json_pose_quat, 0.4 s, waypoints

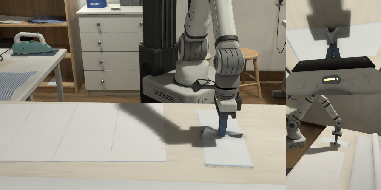R 441 -295 899, -1 1 -100, -71 71 1, 2. Camera 933 -1035 1428, -69 59 -43, 66 75 -2
{"arm": {"position": [0.441, -0.295, 0.899], "rotation": [0.001, 0.384, -0.923, -0.004], "gripper": 0.002}}

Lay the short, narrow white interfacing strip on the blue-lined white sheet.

{"arm": {"position": [0.430, -0.304, 1.059], "rotation": [0.002, 0.384, -0.923, -0.004], "gripper": 0.000}}
